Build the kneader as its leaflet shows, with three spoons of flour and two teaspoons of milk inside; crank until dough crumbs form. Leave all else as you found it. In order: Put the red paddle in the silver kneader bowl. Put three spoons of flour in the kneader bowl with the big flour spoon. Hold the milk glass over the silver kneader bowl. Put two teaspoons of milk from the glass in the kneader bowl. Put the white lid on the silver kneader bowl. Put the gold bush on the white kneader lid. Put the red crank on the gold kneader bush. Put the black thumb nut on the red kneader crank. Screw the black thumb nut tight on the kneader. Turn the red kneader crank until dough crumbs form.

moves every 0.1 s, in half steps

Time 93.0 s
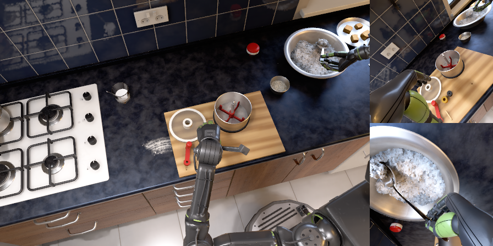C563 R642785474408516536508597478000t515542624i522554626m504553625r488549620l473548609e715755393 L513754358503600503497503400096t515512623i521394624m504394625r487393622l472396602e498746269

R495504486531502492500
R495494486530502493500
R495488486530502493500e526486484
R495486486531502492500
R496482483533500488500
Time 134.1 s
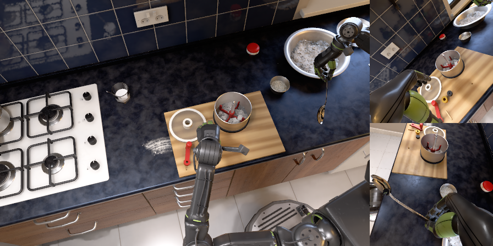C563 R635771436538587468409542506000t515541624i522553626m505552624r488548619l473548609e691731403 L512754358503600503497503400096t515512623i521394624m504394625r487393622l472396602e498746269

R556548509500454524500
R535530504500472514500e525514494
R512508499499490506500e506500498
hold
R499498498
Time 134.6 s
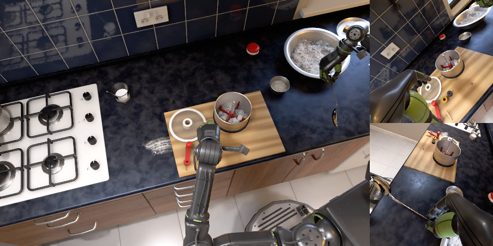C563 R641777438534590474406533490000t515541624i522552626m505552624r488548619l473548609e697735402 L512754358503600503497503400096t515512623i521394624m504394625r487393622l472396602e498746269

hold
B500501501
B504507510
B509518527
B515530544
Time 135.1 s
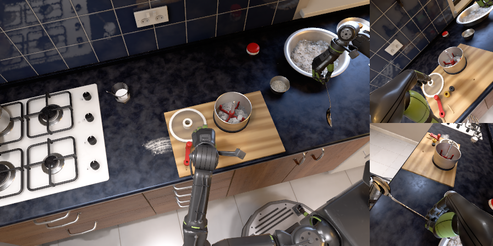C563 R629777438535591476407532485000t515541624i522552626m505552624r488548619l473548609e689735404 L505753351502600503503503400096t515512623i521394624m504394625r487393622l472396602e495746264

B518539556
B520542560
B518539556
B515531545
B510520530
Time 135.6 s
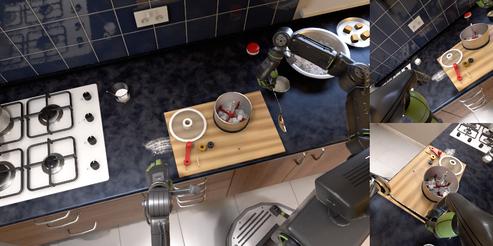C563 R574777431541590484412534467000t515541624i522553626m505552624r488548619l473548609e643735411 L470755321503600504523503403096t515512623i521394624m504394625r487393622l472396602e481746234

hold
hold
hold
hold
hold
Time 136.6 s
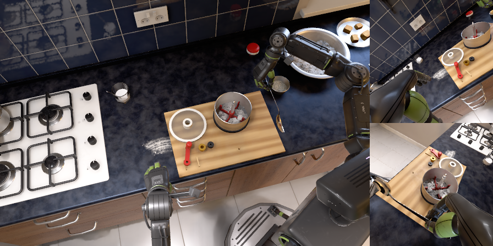C563 R574777431540590484412533466000t515541624i522552626m505552624r488548619l473548609e638735411 L471754321502600504523503403096t515512623i521394624m504394625r487393622l472396602e480746231

R500532500500498497500
R497566500503496493500
R497580500503496493500
R498574501503496493500m499498499r501496499
R500558500
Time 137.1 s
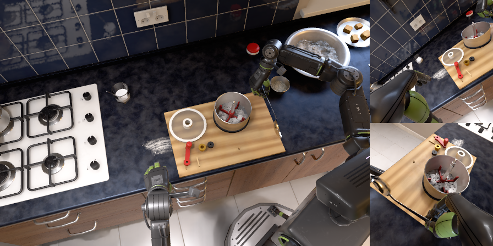C563 R573795432546588487415539464000t515541624i522552626m504552624r488548619l473548609e636741412 L471754321502600504523503403096t515512623i521394624m504394625r487393622l472396602e480746231

R499540498500500497500
R500530497502500499500m500499500e493508500
R500526497e499506498
R502522499e497506500
R503522498
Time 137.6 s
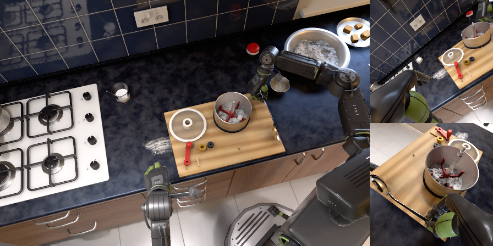C563 R573803432546588488416540464000t515541624i522553626m503552625r488548620l473548609e635744412 L471754321502600504523503403096t515512623i521394624m504394625r487393622l472396602e480746231

R502520499
R502520499
R502512499
Rt501533482r501494497
hold
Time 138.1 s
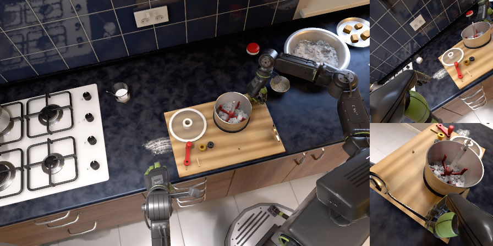C563 R573807432546588488416540464000t515541624i522552626m503552625r488549620l473548609e634746412 L471754321502600504523503403096t515512623i521394624m504394625r487393622l472396602e480746231

hold
hold
hold
R500498497
hold
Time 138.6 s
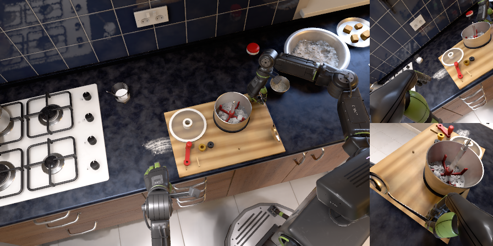C563 R573807432546588488416540464000t515541624i522552626m503552625r488549620l473548609e634746412 L471754321502600504523503403096t515512623i521394624m504394625r487393622l472396602e480746231

hold
Ri497471483r501493496
hold
Rt501526488i498478488r501494497
Rt500509497i500492497m500499500r501498499
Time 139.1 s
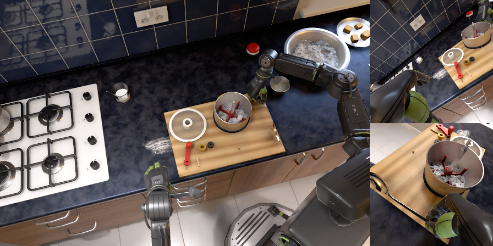C563 R573807432546588488416540464000t515541624i521552626m503552625r488549620l473548609e634746412 L471754321502600504523503403096t515512623i521394624m504394625r487393622l472396602e480746231

R502496499t500499500i501501500m500501500r500501500l500501500
Rt500497500i501503500m500504500r500504500l500503500
Rt500497500i500503500r500504500l500504500
R502498499
Rt500497499i499503499m500502500r500504500l499507500
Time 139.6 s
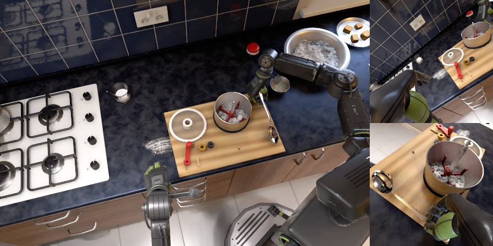C563 R573807432546588488416540464005t515536625i522557626m503556625r488553620l473552609e634746412 L471754321502600504523503403096t515512623i521394624m504394625r487393622l472396602e480746231

Rt500498499m500502500r500504501l499508500
Rt500499500r500504501
R502496499m501501500l500504500
Rt500503500i500498500m501499500r500496500l500496500
Rt501507498i500496499m501497499
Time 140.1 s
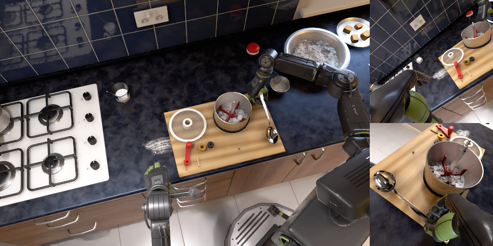C563 R573806432546588488416540464008t515536624i521559626m504557625r488555621l472557609e634746412 L471754321502600504523503403096t515512623i521394624m504394625r487393622l472396602e480746231

Rt501509497i500495498m500497499
Rt500505499i500497499m500499500r500501500l500501500
Rt499495500i500502500m500505500r500507501l500507501
R502496499t499491502i500505501m500507501r500509500l500508500
Rt499489501i500506500m500507500r500509500l500507500
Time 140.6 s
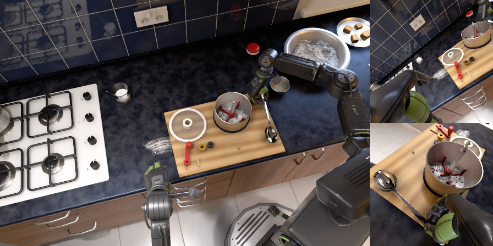C563 R573806432546588488416540464012t515534624i521561625m504561625r488561622l472562609e634746412 L471754321502600504523503403096t515512623i521394624m504394625r487393622l472396602e480746231

R502496499t500492501i500506500m500506500r500507500l500507500
R502494499i500504500m500504500
R502482499
R502470499
R503462500
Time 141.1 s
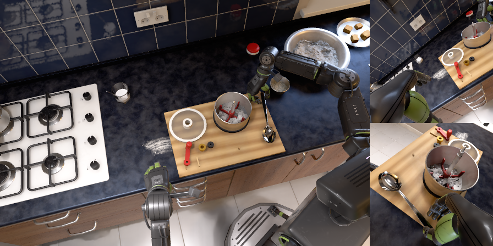C563 R573802432546588488415540464022t515528624i521566625m504566625r488566622l472568609e635745412 L471754321502600504523503403096t515512623i521394624m504394625r487393622l472396602e480746231

R503454500
R502430499
R500408497e498462497
R500396497e492454496
R500394500e485454493
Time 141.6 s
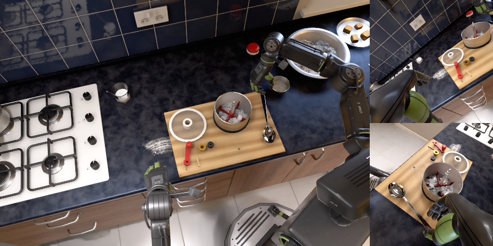C563 R573780432546588488415539464023t515528624i521566625m504566625r488566622l472568609e634736412 L471754321502600504523503403096t515512623i521394624m504394625r487393622l472396602e480746231

R500396500e480456492
R500404497
R502440499
R502480499
hold
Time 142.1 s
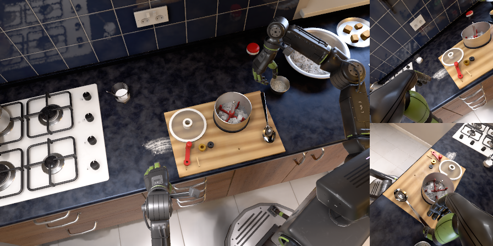C563 R573764432546588488415539464023t515528624i521566625m504566625r488566622l472568609e631728410 L471754321502600504523503403096t515512623i521394624m504394625r487393622l472396602e480746231

hold
hold
R484492512511530495500t500496500i500504500m500504500r500504500l500505500
R467484526519560489500t500494500i500506500m500506500r500506500l500506500
R459480532521572492500t500492500i500508500m500508500r500508500l500508500
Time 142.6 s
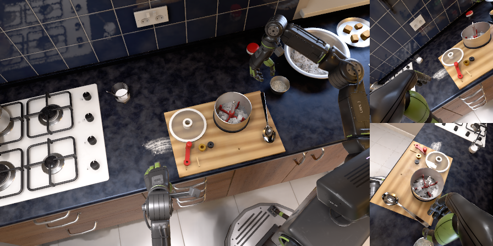C563 R568762436547587482412546493032t515524624i521570625m504570625r488571622l472573609e628727410 L471754321502600504523503403096t515512623i521394624m504394625r487393622l472396602e480746231

R460484534522574496500t500495500i500504500m500505500r500505500l500504500e480472492
R460486534521574502500t500492500i500507500m500507500r500507500l500507500
R462486532523574508500t500495500i500504500m500504500r500504500l500505500
R462486530523572515500t500491500i500508500m500508500r500508500l500508500
R462488530521570522500t500496500i500504500m500504500r500504500l500504500
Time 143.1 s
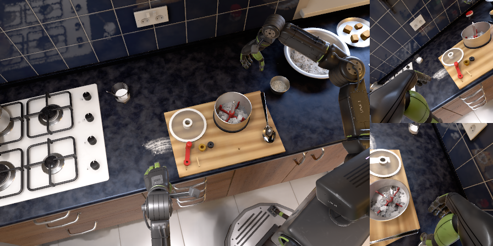C563 R556759445524593474428535560052t515513625i521580625m504580625r488581622l472584610e627721408 L471754321502600504523503403096t515512623i521394624m504394625r487393622l472396602e480746231

R464490528517570527500t500491500i500509500m500509500r500509500l500508499
R464492528516568533500t500496500i500505500m500504500r500504500l500503500e520494500
R462494530515564538500t500490500i500509500m500509500r500509500l501506499
R463496531513560545500t500495500i500504500m500505500r500505500l501502500
R465500530510558552500t500490500i500509500m500510500r500510500l500508497
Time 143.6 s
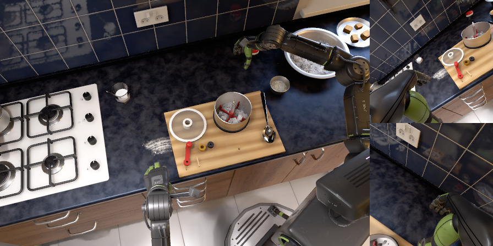C563 R543757454477596487471506595072t515503625i521590625m504591625r488591622l473591609e633721408 L471754321502600504523503403096t515512623i521394624m504394625r487393622l472396602e480746231

R465502530508554556500t500494500i500506500m500506500r500506500l499506498
R465506530506548560500t500490500i500510500m500510500r500509500l499509496
R462508530504544564500t500494500i500506500m500506500
R461514528499538567500t501492498i500507499m500509500r500508499l500507496e503536508
R464516526498532566500i500505499r500506499
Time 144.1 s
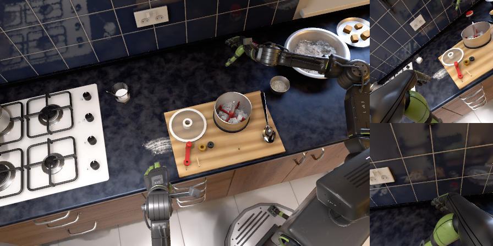C563 R531760464427567510512498599096t515491624i521604625m504604625r487604622l472602604e637729410 L471754321502600504523503403096t515512623i521394624m504394625r487393622l472396602e480746231

R479510515499518543500
Rr500502500
R503496500500502503500t500499500
hold
hold
hold
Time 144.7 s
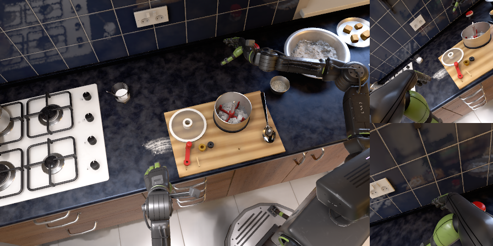C563 R529760466419557514518500598096t515488623i521604625m504606625r487607621l473602603e636734411 L471754321502600504523503403096t515512623i521394624m504394625r487393622l472396602e480746231

B501502500
B504508500
Rl499502499 B509517500
B514526500
B519535501
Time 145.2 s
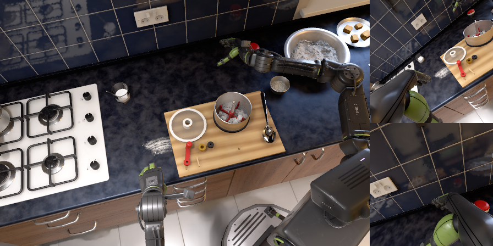C563 R523760464419557514518500598096t515488623i521604625m504606625r487607621l472604603e629734409 L465754319502600504523503403096t515512623i521394624m504394625r487393622l472396602e473746229

B523542501
B526547500
B528552500
B529556501
B531558501
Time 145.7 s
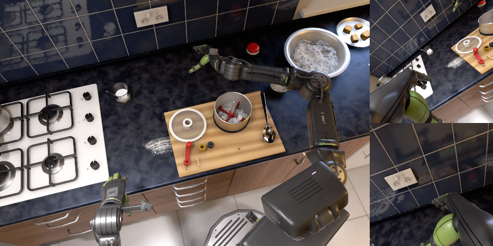C563 R492760456419557514517500598096t515488623i521604625m504606625r487607621l472604602e599734401 L435754310502600504524503403096t515512623i521394624m504394625r487393622l472396602e443746221

B532558500
B532559500
B530557501
B528553501
B526548500
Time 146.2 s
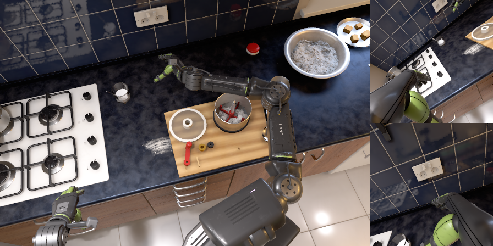C563 R456760445420558514517500599096t515488623i521604625m504606625r487607621l472604602e565733391 L399754300503600504524503403096t515512623i521394624m504394625r487393622l472396602e409746211

B523543500
B519536500
B515528501
B511519500
B506511500
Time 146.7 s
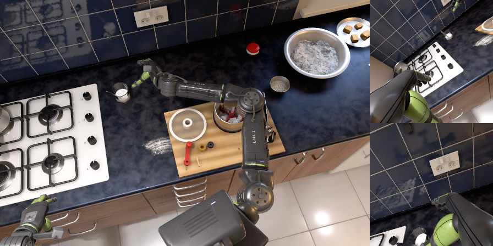C563 R436760439419558514517500599096t515488623i521604625m504606625r487607621l472604602e545734386 L379754294503600504524503403096t515512623i521394624m504394625r487393622l472396602e390746205

hold
hold
hold
hold
hold
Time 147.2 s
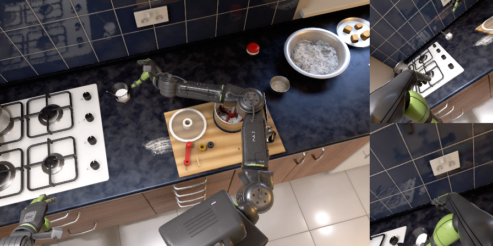C563 R437760439419557514517500599096t515488623i521604625m504606625r487607621l472604602e544733385 L380754294502600504524503403096t515512623i521394624m504394625r487393622l472396602e389746205

hold
hold
hold
hold
hold
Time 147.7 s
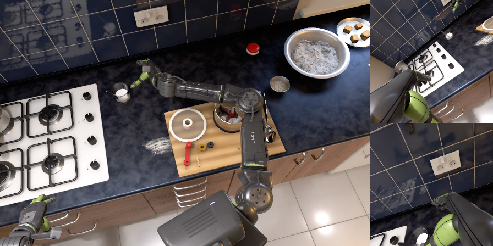C563 R436760439419557514517500599096t515488623i521604625m504606625r487607621l472604602e544734385 L379754294502600504524503403096t515512623i521394624m504394625r487393622l472396602e389746205

hold
hold
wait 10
R491526501
R481554504
R477566506
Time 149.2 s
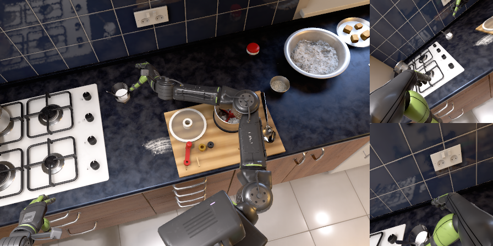C563 R433768440419558514517500599096t515488623i521604625m504606625r487607621l472604602e541736386 L379754294502600504524503403096t515512623i521394624m504394625r487393622l472396602e389746205

R479564505
R479564505e466530500
R476566505e462530498
R477564502e460530496
R478558501
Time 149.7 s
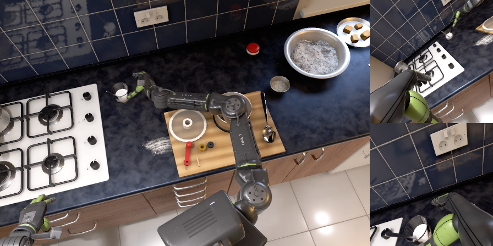C563 R426787442419558514517500599096t515488623i521604625m504606625r487607621l472604602e533745386 L379754294502600504524503403096t515512623i521394624m504394625r487393622l472396602e389746205

R488534501
R497508500
hold
hold
hold
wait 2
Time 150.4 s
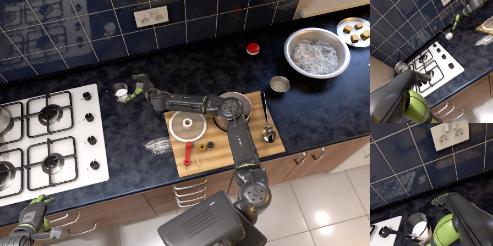C563 R425789442419557514517500599096t515488623i521604625m504606625r487607621l472604602e530748385 L379754294502600504524503403096t515512623i521394624m504394625r487393622l472396602e389746205

hold
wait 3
R500502500
R487518502
R472534505
R465538506
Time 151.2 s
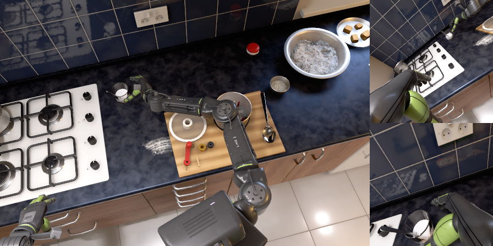C563 R421795443419557514517500599096t515488623i521604625m504606625r487607621l472604602e526751384 L379754294502600504524503403096t515512623i521394624m504394625r487393622l472396602e389747205

R466532504
R470526502
R470524502
R470520502
R472520503
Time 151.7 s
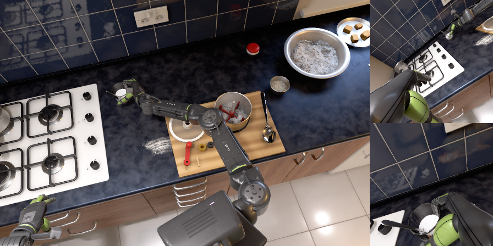C563 R411802444419557514517500599096t515488623i521604625m504606625r487607621l472604602e513757380 L379754294502600504524503403096t515512623i521394624m504394625r487393622l472396602e389746205

R485510503
R497502500
hold
R504498499
hold
Rt500510502i500495501m500495500r500494500l500497502
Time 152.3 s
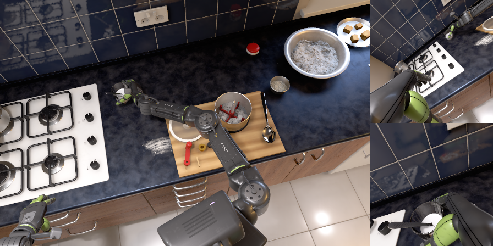C563 R410804445419557514517500599096t515488623i521604625m504606625r487607621l472604602e509758378 L379754294502600504524503403096t515512623i521394624m504394625r487393622l472396602e389746205

Ri500495501
Rt500508501i500501500m500495500r500495500l500496502
Rt500505500m500495500r500495500l500496502
Rm500495500r500494500
Rt500504500m500495500r500495500l500499500
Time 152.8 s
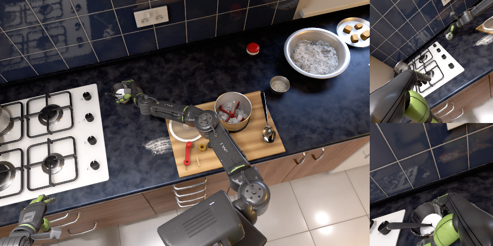C563 R410804445419557514517500599085t515500625i521602626m504598625r488597621l472599605e509758378 L379754294502600504524503403096t515512623i521394624m504394625r487393622l472396602e389746205

Rt500504500m500495500r500494500l500499500
Rt500504500m500495500r500494500
Rt500504500m500495500r500494500l500490504
Rt500499500m500495500r500494500l500484504
Rm500495500r500495500l501487503
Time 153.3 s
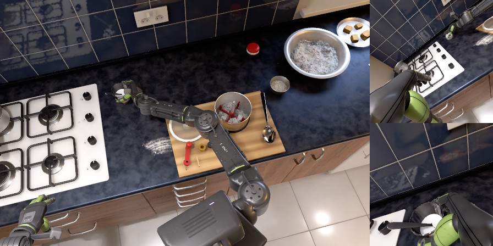C563 R410804445419557514517500599078t515503625i521602625m504590625r488588621l472588609e509758378 L379754294502600504524503403096t515512623i521394624m504394625r487393622l472396602e389746205

Rm500495500r500495500
Rm500495500r500495500l500495500
Rm500495500r500495500
Rt500505500i500499500m500499500r500506500l500507500
Rt500518500i499493502m500497499l500512499
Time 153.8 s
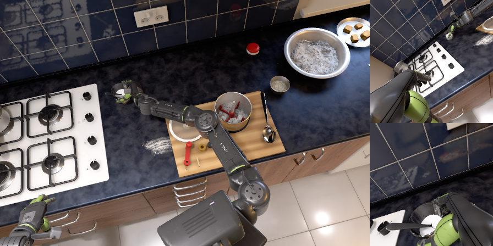C563 R410804445419557514517500599076t516502624i521601626m504585625r488584622l472582610e509758378 L379754294502600504524503403096t515512623i521394624m504394625r487393622l472396602e389746205

Rt501529499i499488503m500494499
Rt501529498i500489502m500491499l500504499
Rt501528497i500489502m500488499r500496500l500501500
Ri500491501m500488498l500499500
Ri500492501r500496500
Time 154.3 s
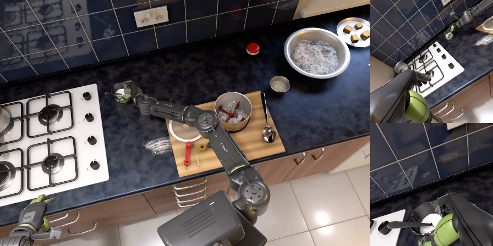C563 R410804445419557514517500599069t516506625i520594627m504586625r488586621l473591609e509758378 L379754294502600504524503403096t515512623i521394624m504394625r487393622l472396602e389746205

Rr500502500
hold
hold
Ri500495501m501487498r500499500
hold
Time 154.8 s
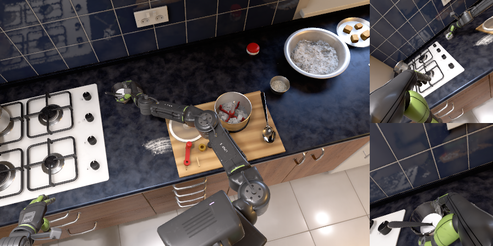C563 R410804445419557514517500599068t516507625i520593627m504587625r488588621l473590608e509758378 L379754294502600504524503403096t515512623i521394624m504394625r487393622l472396602e389746205

hold
hold
R504482499r500501500
R504468499e505480504
R504458499e502472506
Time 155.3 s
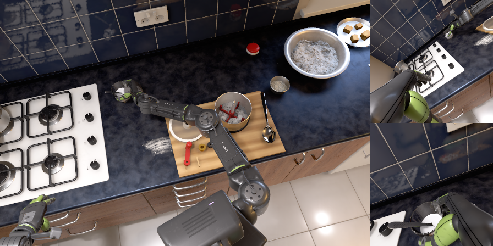C563 R410801445419558514517500598068t515507625i520594627m504587625r488587621l473590608e510756379 L379754294503600504524503403096t515512623i521394624m504394625r487393622l472396602e389746205

R505454497
R509442496
R512428496i501493501r500499500
R513420498
R514418500e515454507 Le498500501
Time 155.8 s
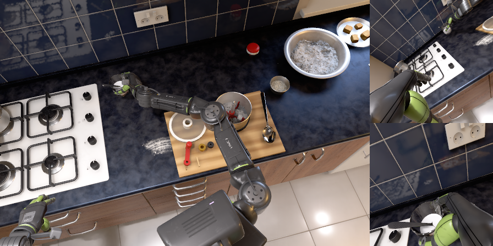C563 R412785444419557514517500598068t515507625i521593627m504587625r488587621l473590608e515747381 L379754294503600504524503403096t515512623i521394624m504394625r487393622l472396602e389746205

R514420495500498500500e516454506
R512422489500496500500e518460504
R510434476500490500500e523468505
R509448464500484500500e529474506
R504464450500478500500e533482506
